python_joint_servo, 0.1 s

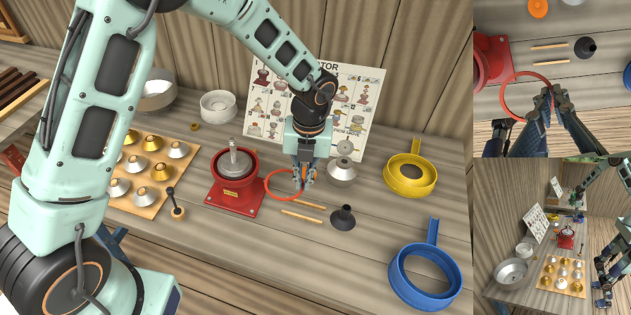R joints 25 36 -15 106 13 38 -47, 417 -292 192, 0 -2 -100, 0 -100 2, 7. Torso joints 408. Base. Camera -82 -286 815, 65 20 -73, 23 -97 -7
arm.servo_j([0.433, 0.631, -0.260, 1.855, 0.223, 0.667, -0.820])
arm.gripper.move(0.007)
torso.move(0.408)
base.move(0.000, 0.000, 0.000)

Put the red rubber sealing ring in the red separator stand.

arm.servo_j([0.324, 0.576, -0.285, 1.848, 0.199, 0.738, -0.713])
arm.gripper.move(0.000)
